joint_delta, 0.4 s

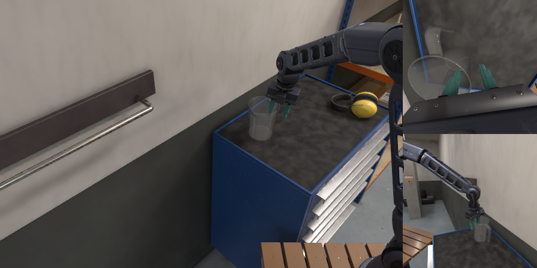R joints -44 17 -23 109 12 52 39, 716 191 119, 3 6 -100, -41 -91 -6, 44. Camera -322 466 899, 76 1 -65, 1 -100 -1

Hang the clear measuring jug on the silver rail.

R500500500500500501500460
